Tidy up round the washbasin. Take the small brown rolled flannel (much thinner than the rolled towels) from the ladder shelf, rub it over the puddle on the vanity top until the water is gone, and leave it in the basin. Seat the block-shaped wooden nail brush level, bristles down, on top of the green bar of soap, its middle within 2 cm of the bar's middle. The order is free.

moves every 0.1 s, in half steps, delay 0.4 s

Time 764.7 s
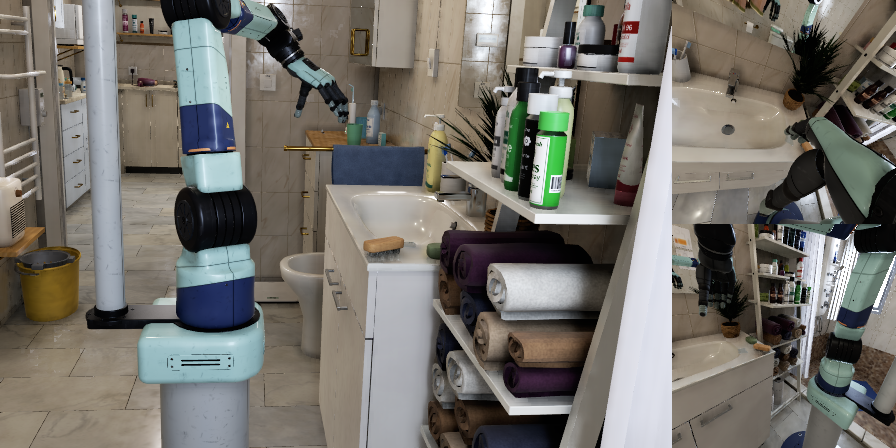C514 R494534662507598518594499467096t515488623i521606624m504606625r487607622l472604602e439479566

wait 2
Ri501500500r500489501l500498501
Ri502500500m501500500r500458494l502476507
Rm502500500r502436467l506446496
Rm502500500r503447447l507438468
Ri501500500r502476454l504461454
Rr501496475l502487462
Rl500501484
Rt500501500i500499500m500499500r500500496l501500495
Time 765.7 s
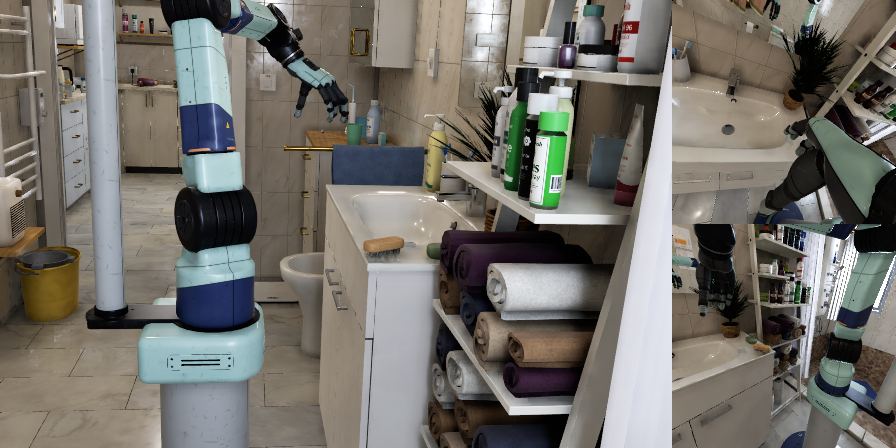C514 R494534662507598518594499467096t515488623i523605624m505606625r488565615l474579609e439479566

R505508489501502499500t500512501i500485501m500488500l501500497
R516520468503508497500i500485501
R531538441507516496500t500514501i500487500m500488500l500500499
R544554415510522493500t500512500i500490500m500488500
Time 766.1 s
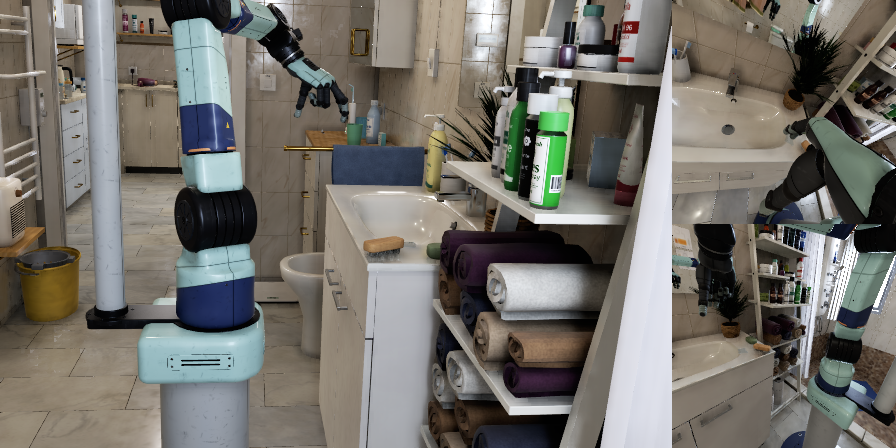C514 R494534662507598518594499467096t515488623i524605624m506606625r490540568l478539562e439479566

R553568396514526491500t500506500i500495500m500489500
R557574386514528491500t500506500i500495500m500495500
R560578383514530491500t500502500i500499500
R561578382512530490500t500512500i500494500m500496500r500500499l500500499
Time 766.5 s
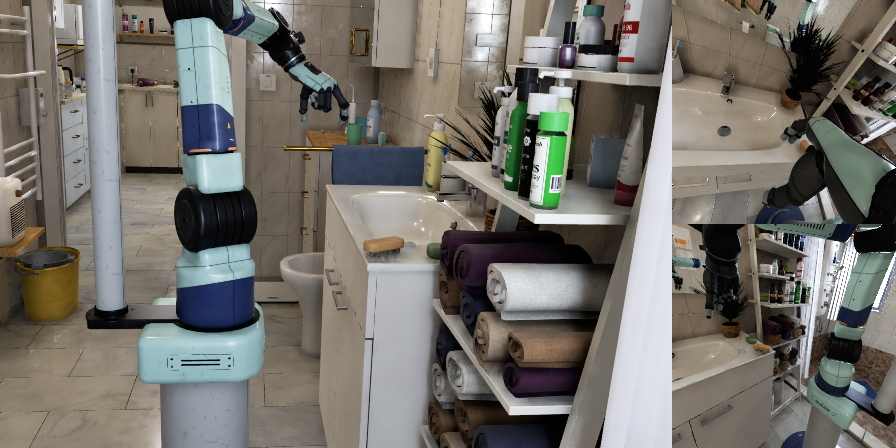C514 R496537657509598519593498463077t515500624i524590625m506595625r490540566l479539560e441478563

R560578381514532488500t500501500i500499500m500499500r500500501l501500500e551510428
R560578381514532488500t501512499i500494500m500493499r500500499l501500499e545512432
R558578382514532488500t500496500i500502500m501500500r500500501l501500500e532512440
R560578383512530490500t500497500e517510450
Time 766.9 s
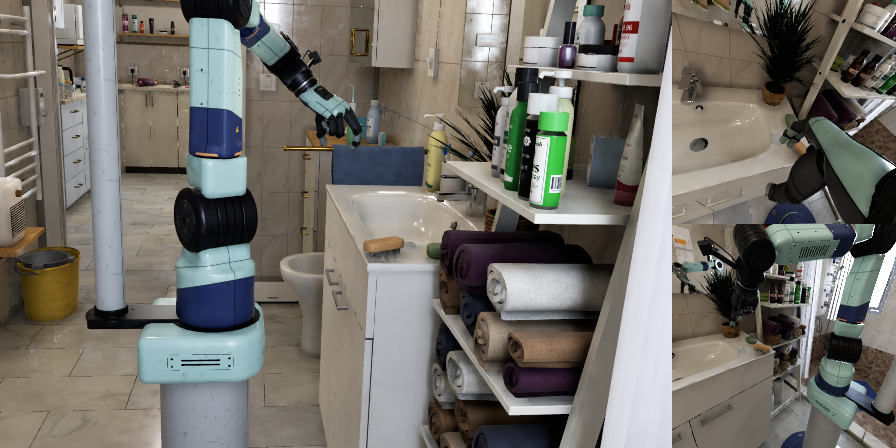C514 R507549639518595525586498448062t515508624i524584625m506586625r490540566l479539560e452477548

R557574386512530490500e506508462
R555570392512528493500m500501500
R545558411510524493500
R533544432508518494500
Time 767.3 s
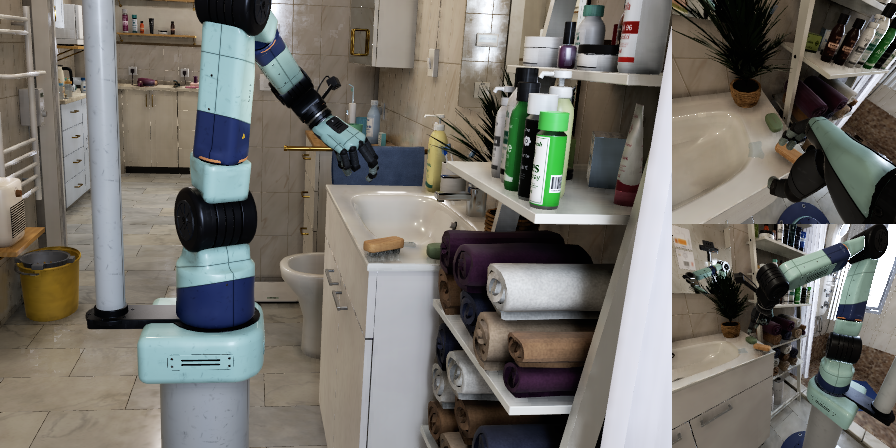C514 R518563619529591529574497433049t516517624i524580625m506581625r490540565l479539559e460479536

R519528460
R509514478503506497500
hold
hold
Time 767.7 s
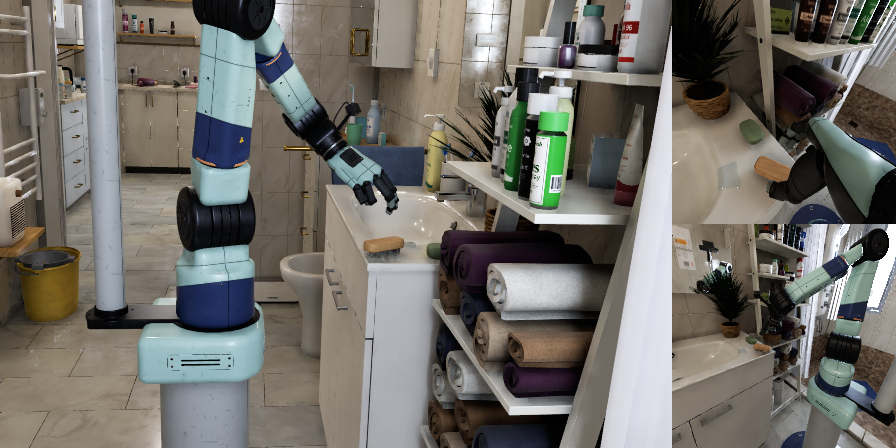C514 R528575600539587530562500421057t515511624i524583625m507583625r490540566l479539559e460480530

hold
R495516511
R489534523500502500500
R490554529
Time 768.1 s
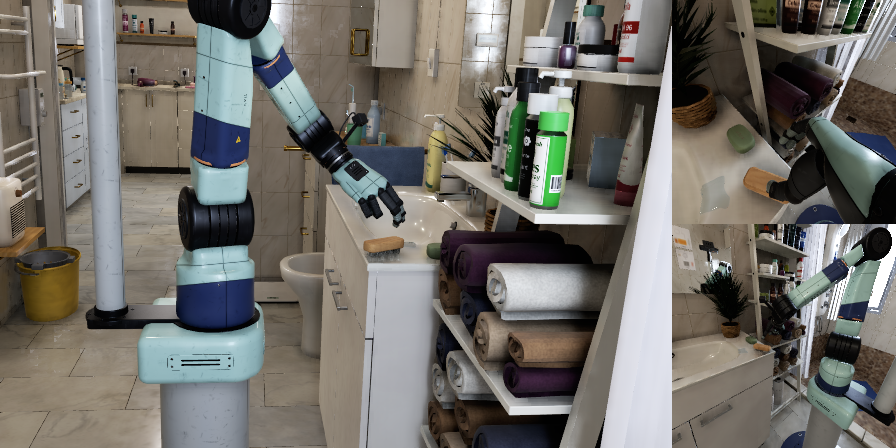C514 R531579595542585530558500418057t515511624i524583625m507583625r490540566l479539559e459480531

R495562523500504500500
R502562513
R504556507e439510632
R506546503e455516606
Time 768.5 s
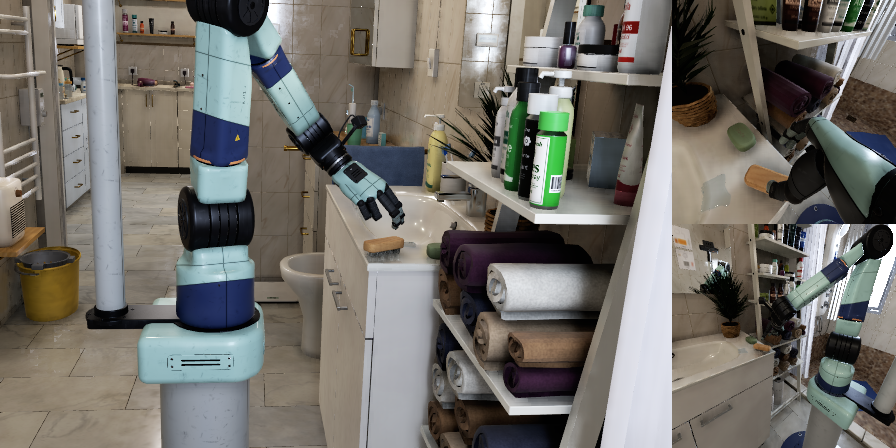C514 R530581596542585530558500418057t515511624i524583625m507583625r490540566l479539559e457479536

R504536504e467516582
R503522503e483510547
hold
hold
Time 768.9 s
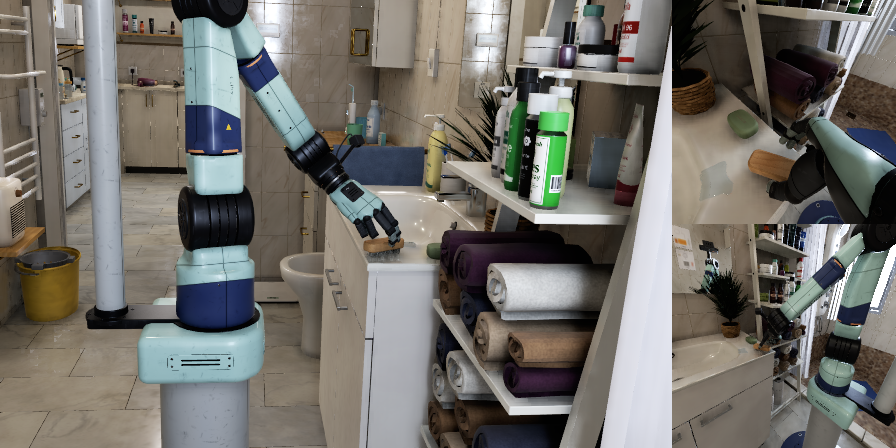C514 R530591599543585529556500417057t515511624i524583625m507583625r490540566l479539559e445478562

hold
Rt500506500i500494500m500494500
R500502500500500500500t500512500i500488500m500488500
Rt500512500i500488500m500488500
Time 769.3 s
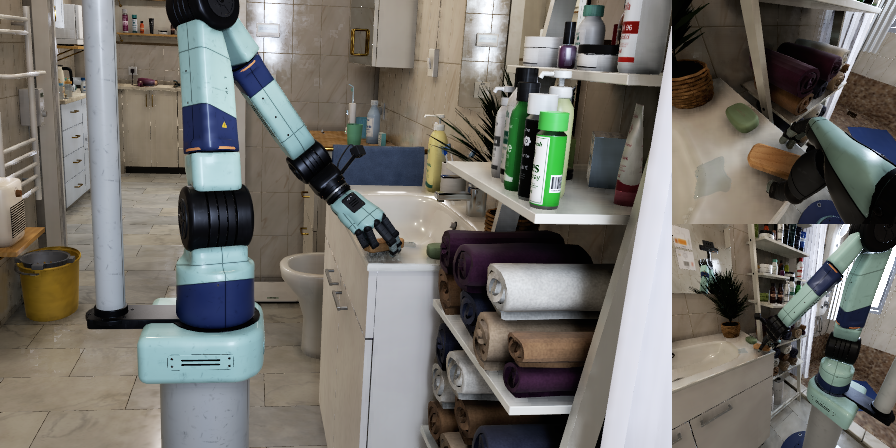C514 R530596600543585529556500417057t515511624i524583625m507583625r490540565l479539559e441480572

Rt500510500i500493500m500493500
Rt500506499i500498499m499498499r500500499
Rt501518495i499493498m499493497r500501498l500500498
Rt503531488i498485495m499487494r500500497
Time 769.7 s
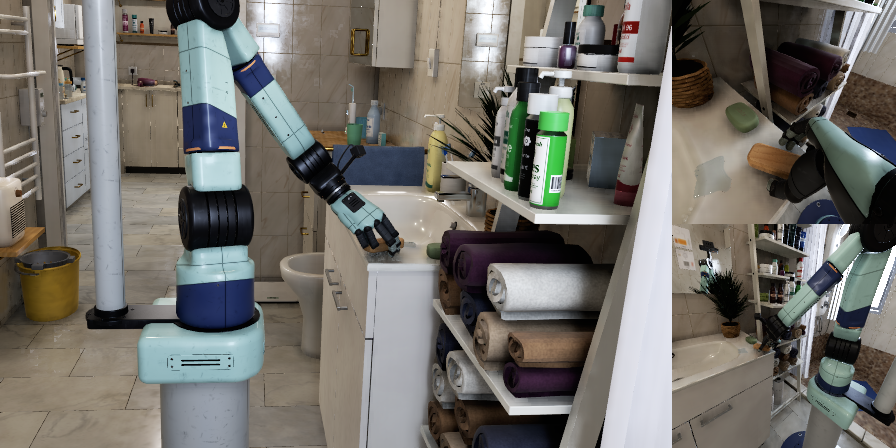C514 R530596600543586529556500417047t515515624i524578626m507578625r490540565l479539559e441480572

Rt503533487i498483495m500486494r500500497l501500497
R501496501t502535486i498479494m500483494r500500497
R504480501r500500497l501501497
R510458501r500500497
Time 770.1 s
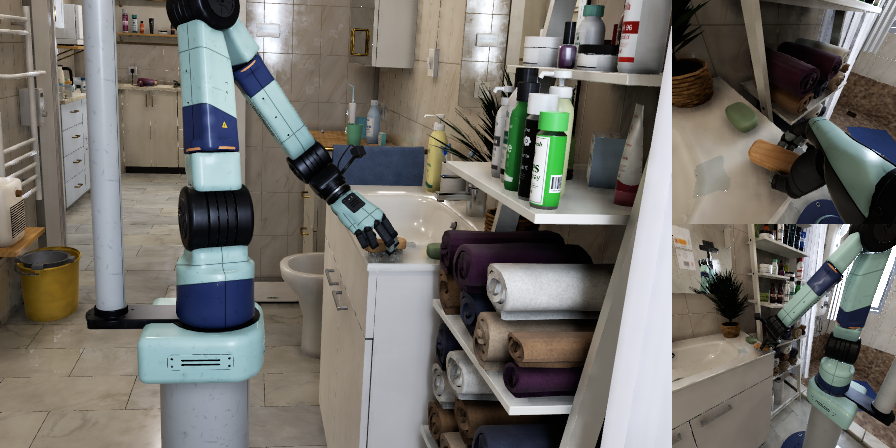C514 R530596600542586529556500417032t516523624i524571625m506570624r490540565l479539559e441480572

R518442501t503532488i498481495m499485495l500500498
R531436499500502500500t503529490i498484496m499487495r500501497l500500498
R552446500500508500500t503525492i499487497m499488496l500500498
R578460499500514500500t503522494i499488498m500490497r500501498
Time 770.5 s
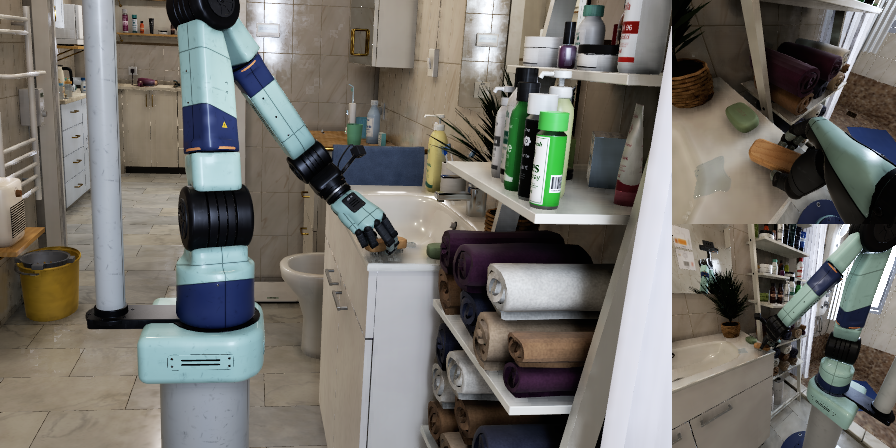C514 R531595600543586529556500417029t515525624i523570625m506569624r490540561l479539556e441480571

R598476501500518500500t502519495i499489498m500491498r500501498l500501499
R608488499499520499500t502517496m500492498l500501499
R606500501500518497500t502515497i499491498m500493498r499501499
R598508501500516497500t502514497i499492498m500494498r499501499l500501499
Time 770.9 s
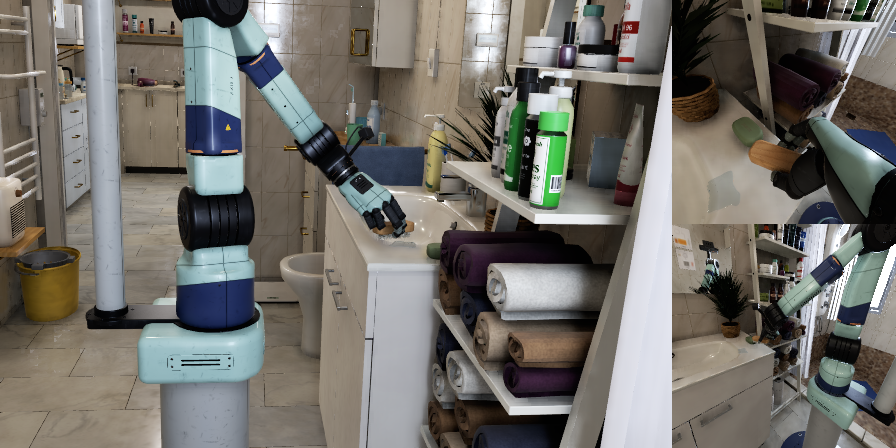C514 R535585600543586529555500417030t515525624i523570625m506569624r490541558l479540553e447477558

R575520499500512500500t502514497i499493498m500495498
R551526498r500501499
R524522498i499492498m499494498
R508512500t502518495i499490497m499493497
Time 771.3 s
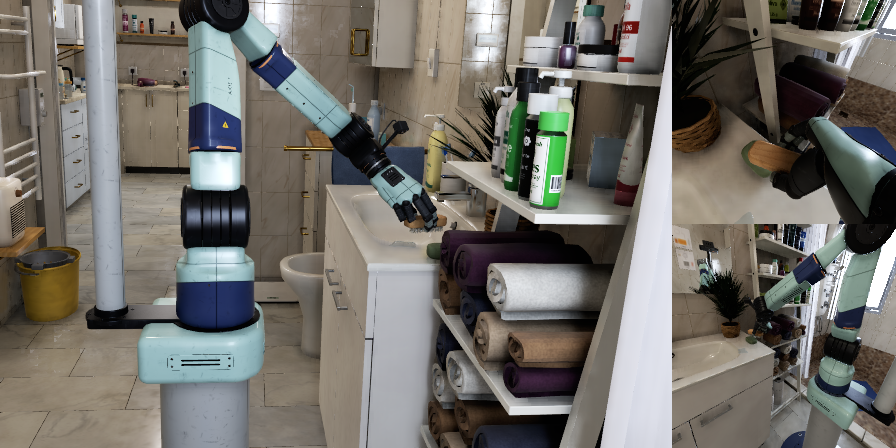C514 R553582600546586523545500411030t515524624i524570626m506569625r490542556l479541552e445482580

Rt503521494i499489497m499491497
Rm500491497
Rt503524493i499487497m500490497
R500500500t503526492m500489496
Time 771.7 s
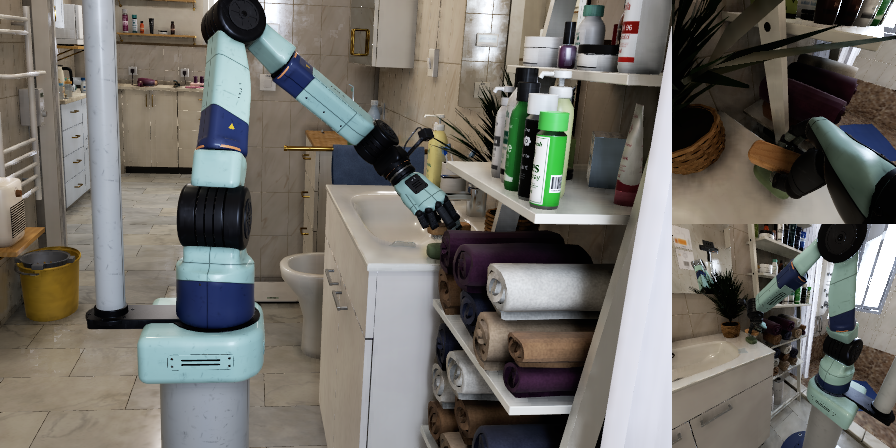C514 R564586600547586521540500409031t515524624i524570625m506569625r490543556l478542551e452487593

R500506503
R497512506t503525492
R497516506t503523493m500490497
R497516503
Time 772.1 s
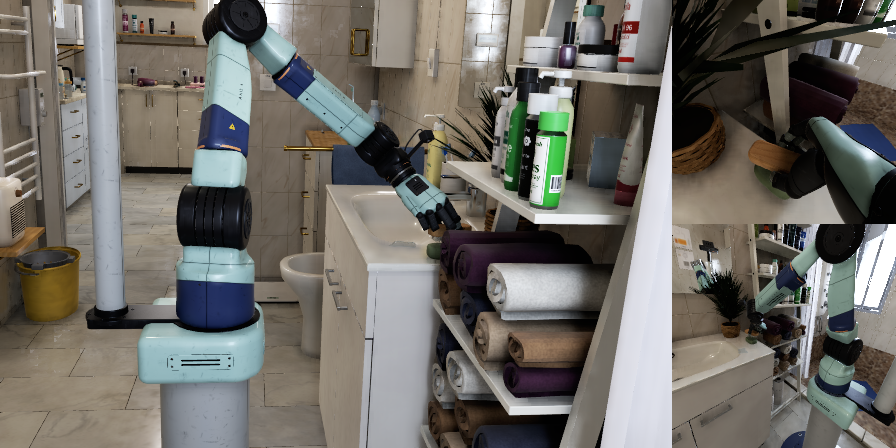C514 R564587600547586521541500409030t515524624i524570625m506568624r490543556l478542551e452487593

Rt503521494i498488497m500491497
Rt503520494
Rt502519495i498489498
Ri498489497m499492497
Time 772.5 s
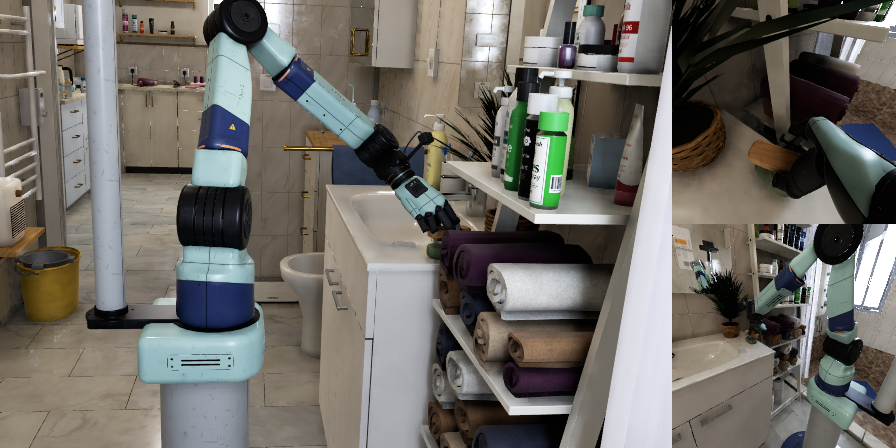C514 R564588601547586521541500409030t515524624i524570625m506569625r490543556l478542551e452488595

hold
R500502500t501514497i499492498m499494498
Rt500505499i500497499m500498499
Rt500499500i500501500m501501500
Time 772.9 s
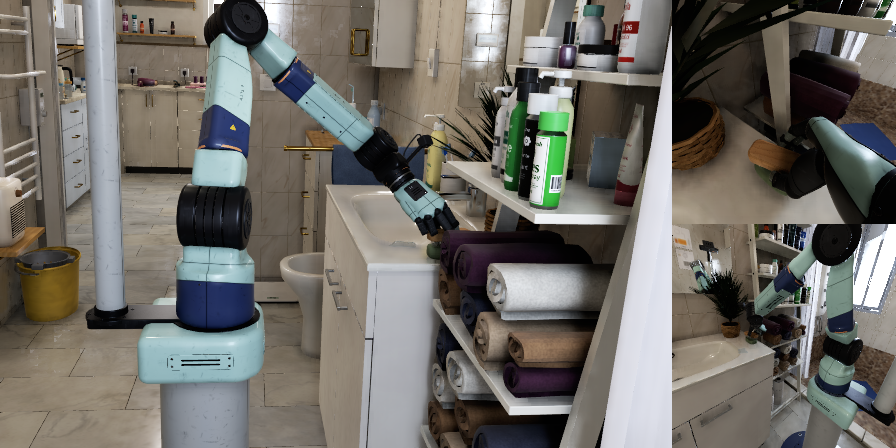C514 R563589601547586521541500409030t516524624i524570625m507569625r490543556l478542551e452488596

Rt500497500i500503500m501503500
Rt500495500i500505500m501505500
Rt500489500i500511500m500512500r500498504l500498504
Rt499491500i500508500m500509500r500499503l500499503
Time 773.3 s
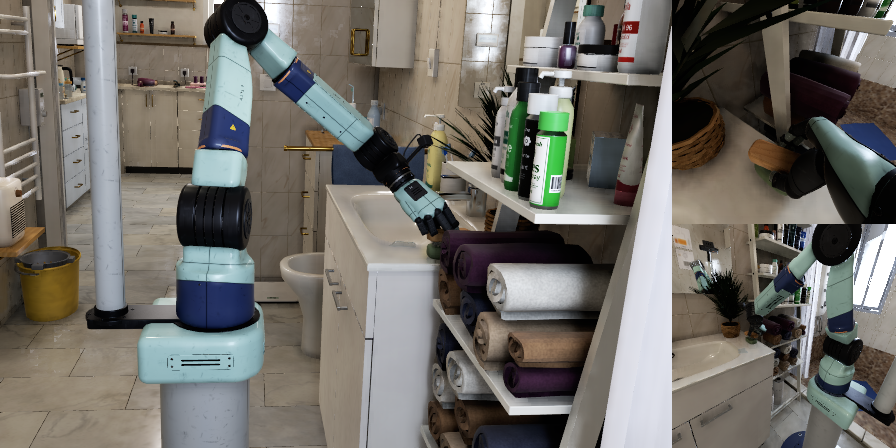C514 R563589601547586521541500409031t516524624i524570625m506569625r490543556l478542551e452488596

Rt499495500i500504500r500498507l501498506
Rr500499504
Rl500500503
R500496500m499500501r500500503l500500502
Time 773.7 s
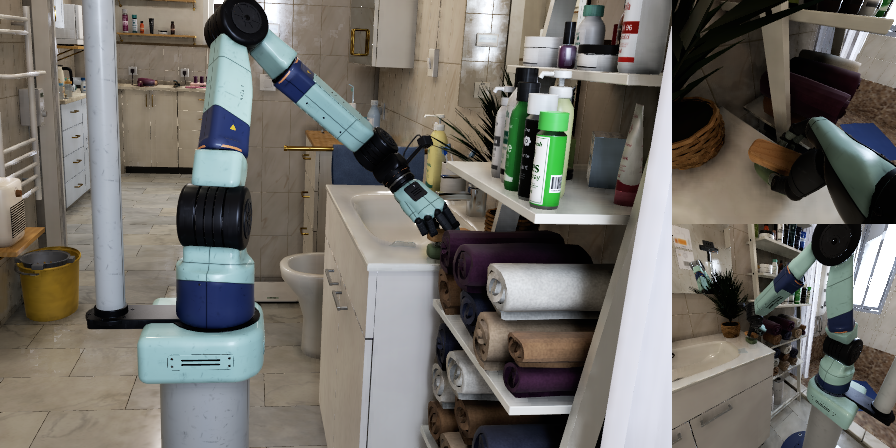C514 R563590601547586521541500409042t516518624i524576625m507575625r490542556l478541551e452489596

R497480500r500500503l500500502
R491458497
R481440494500506500500r500500502
R470434488499514499500
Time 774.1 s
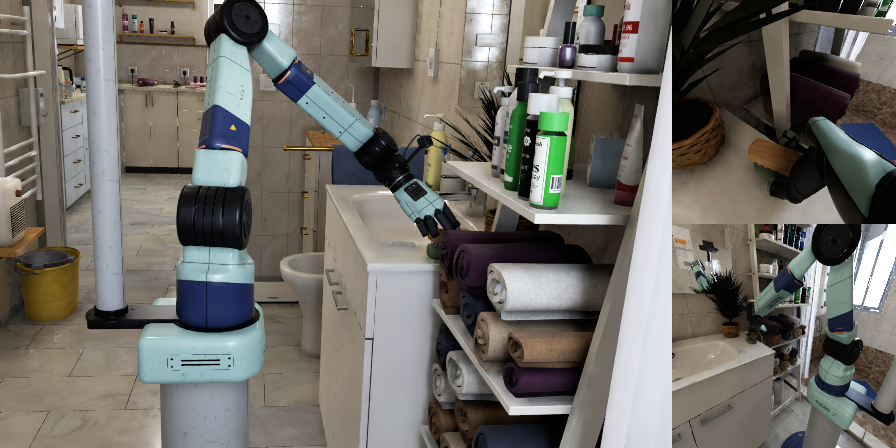C514 R563590601547586521541500409053t515513624i524581625m507581625r490540562l479539557e452489596

R447450480494532497500
R427472475490548499500
R413492470487560499500
R411500466487564499500
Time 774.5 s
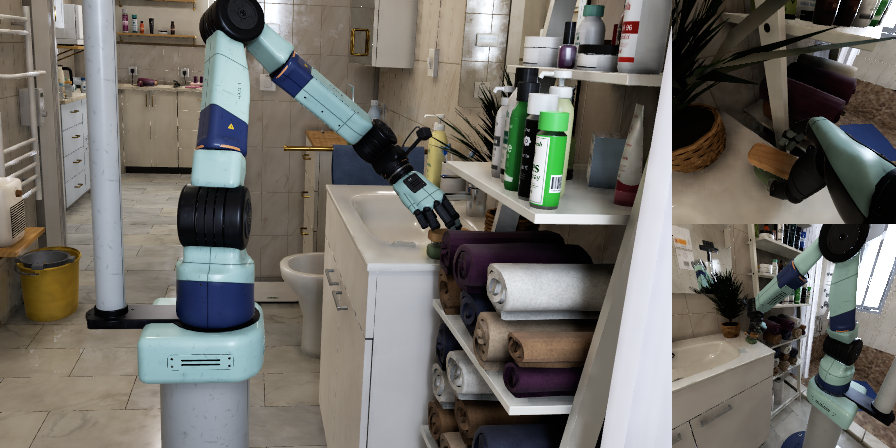C514 R562584600547586520540500408052t515513624i524580625m506581626r490540565l478539559e450486591

R415504459487564499500
R423504450487560499500
R442504451490548499500
R460502457493534499500
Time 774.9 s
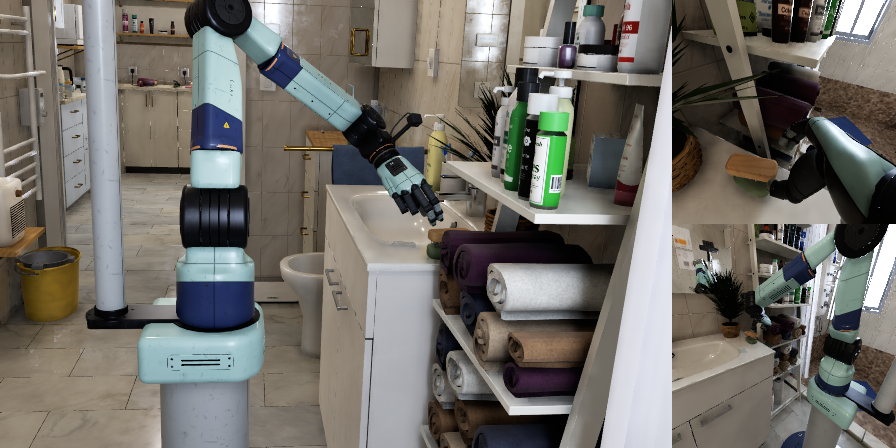C514 R551577596551586505517495402052t515513624i524580625m506581626r490540566l478539559e445484587

R479502472497520500500
hold
hold
hold
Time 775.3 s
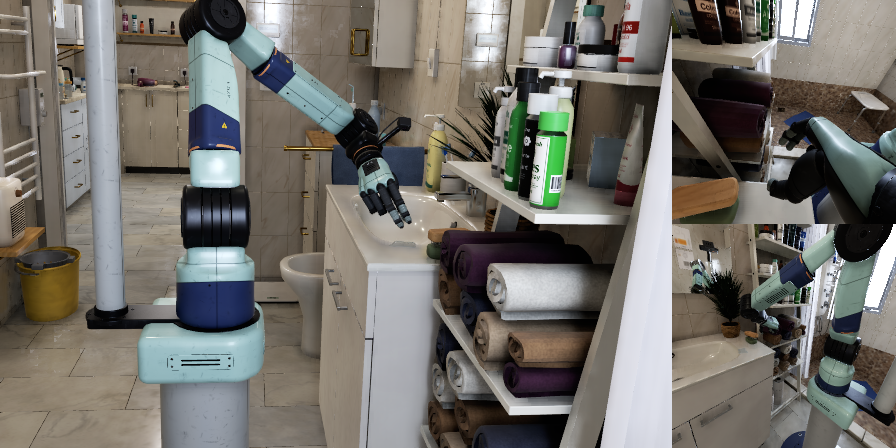C514 R538578587550585481482489402052t515513624i524580625m506581626r490540566l478539559e441487592

hold
R501504479496500499500t500493500i500507500m500507500
R500510453493498496500e493502504
R502518416489496495500e478514521
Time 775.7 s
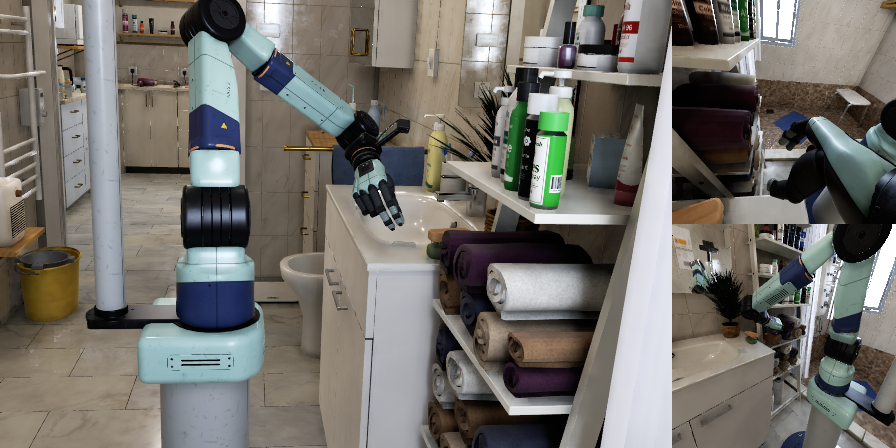C514 R535578583548584476474488404052t515513624i524580625m506581626r490540566l478539559e441487593

R502522392488494492500e462530546
R506522374490492490500e457542564
R508520365495492490500e466550572
R514514359504490490500e486544561
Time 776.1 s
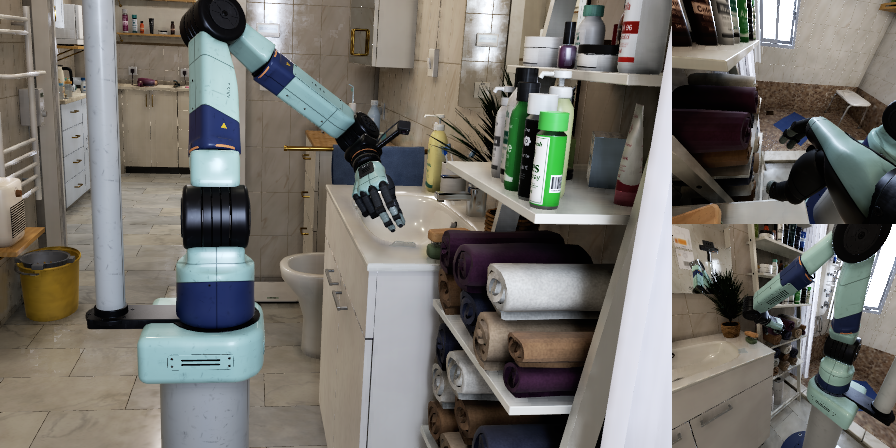C514 R535578580549584474474486404062t515508624i524585625m506585626r490540566l478539559e441487593

R517510357511488491500e514520532
R519508356518484492500e539490493
R519508356520484494500e563468465
R518506358521484492500e578464455
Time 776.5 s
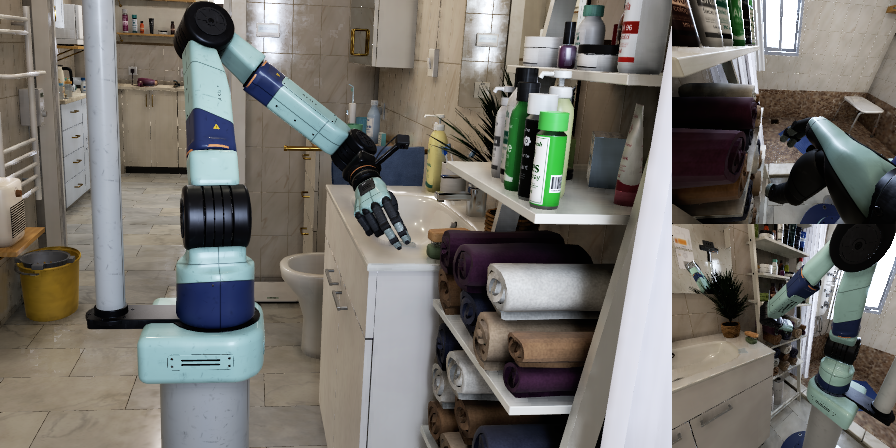C514 R537582560554580472477482404066t515506624i524587625m506587626r490540566l478539559e435493602

R515506358518484490500e591470456
R511504362512482487500
R506504368508484486500
R502502378505484486500e628504478
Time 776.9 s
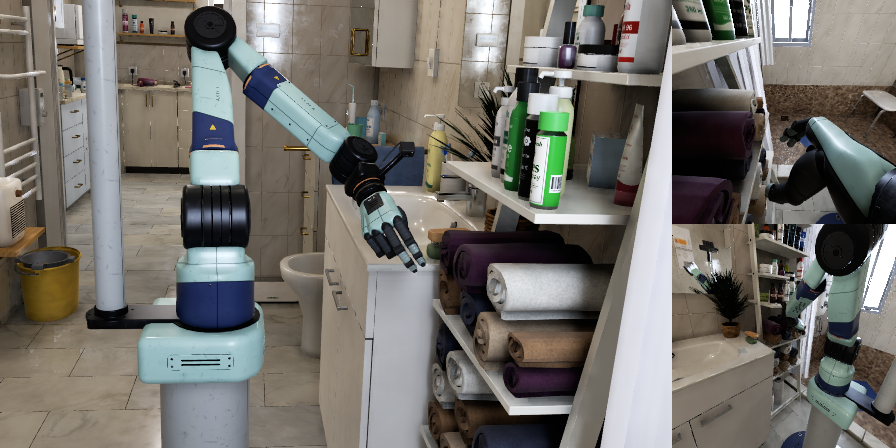C514 R541584536559579484485491402066t515506624i524587625m506587626r490540566l478539559e440493604

R498502385502486483500e626502454
R497502393499486483500e621500435
R502504398498488482500e621504421
R508508404498488484500e620510413
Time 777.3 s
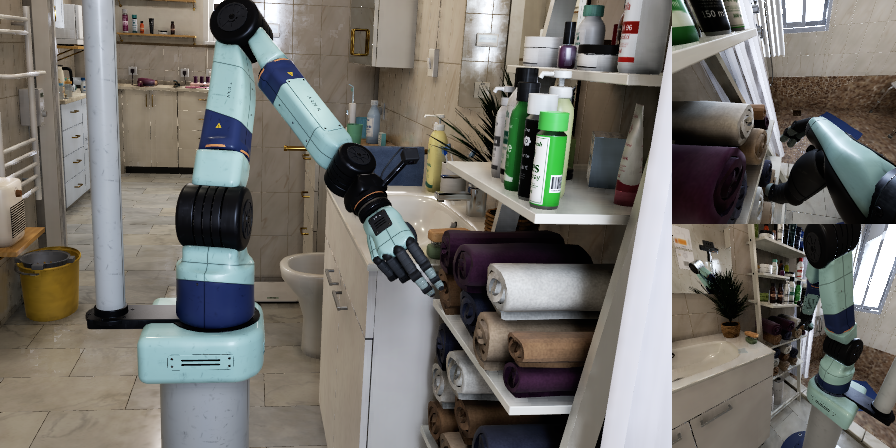C514 R543585515564577496494501400066t515506624i524587625m506587626r490540566l478539559e458490597

R520514406498488484500e623522407
R531522408498488484500e629538404
R540526417498488484500e622548411
R538526437500490489500e597548429
